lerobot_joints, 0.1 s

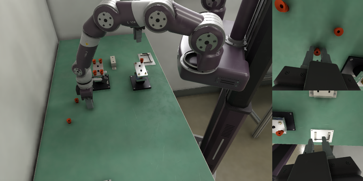R joints -1 24 37 96 1 23 -42, 419 -178 990, 0 1 -100, 68 -73 -1, 27. L joints 8 70 13 72 0 25 20, 516 251 840, 0 0 -100, 47 -88 0, 26. Torso joints 834. Base. Camera 74 807 1554, 25 -69 -68, -94 -34 -1
{"right_j1.pos": -1.4, "right_j2.pos": 24.0, "right_j3.pos": 36.6, "right_j4.pos": 96.3, "right_j5.pos": 1.1, "right_j6.pos": 23.2, "right_j7.pos": -42.5, "right_grip.pos": 29, "left_j1.pos": 7.8, "left_j2.pos": 70.5, "left_j3.pos": 12.7, "left_j4.pos": 71.6, "left_j5.pos": 0.0, "left_j6.pos": 25.2, "left_j7.pos": 20.5, "left_grip.pos": 28, "t1.pos": 833.8, "forward.pos": 0.0, "left.pos": 0.0, "turn_left.pos": 0.0}

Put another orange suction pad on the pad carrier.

{"right_j1.pos": 1.5, "right_j2.pos": 25.5, "right_j3.pos": 35.5, "right_j4.pos": 94.2, "right_j5.pos": -0.1, "right_j6.pos": 24.8, "right_j7.pos": -46.3, "right_grip.pos": 29, "left_j1.pos": 7.8, "left_j2.pos": 70.4, "left_j3.pos": 12.7, "left_j4.pos": 71.6, "left_j5.pos": 0.0, "left_j6.pos": 25.1, "left_j7.pos": 20.5, "left_grip.pos": 28, "t1.pos": 833.8, "forward.pos": 0.1, "left.pos": -0.1, "turn_left.pos": 0.0}
